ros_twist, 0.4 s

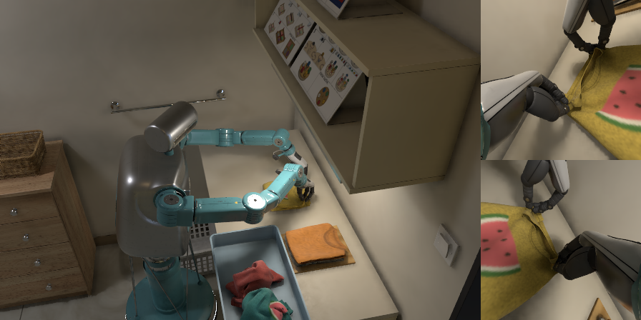R 672 -1 43, -9 -5 -99, 89 44 -11, 0, tips 16 46 121, 21 52 123, 4 56 124. L 684 150 46, -9 4 -99, -90 43 10, 0, tips 16 -40 123, 21 -55 125, 5 -55 124. Base. Camera 179 -1420 1378, 12 79 -60, 98 -17 -3

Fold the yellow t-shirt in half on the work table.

right_twist: {linear: {x: 0.007, y: -0.001, z: -0.014}, angular: {x: 0.00, y: 0.00, z: 0.00}}
right_gripper: {position: 0.000}
right_thumb: {thumb_x: 0.000, thumb_y: 0.000, thumb_z: 0.000}
right_index: {index_x: 0.000, index_y: 0.000, index_z: 0.000}
right_middle: {middle_x: 0.000, middle_y: 0.000, middle_z: 0.000}
left_twist: {linear: {x: 0.003, y: -0.002, z: -0.016}, angular: {x: 0.00, y: 0.00, z: 0.00}}
left_gripper: {position: 0.000}
left_thumb: {thumb_x: 0.000, thumb_y: 0.000, thumb_z: 0.000}
left_index: {index_x: 0.000, index_y: 0.000, index_z: 0.000}
left_middle: {middle_x: 0.000, middle_y: 0.000, middle_z: 0.000}
cmd_vel: {linear: {x: 0.000, y: 0.000}, angular: {z: 0.000}}
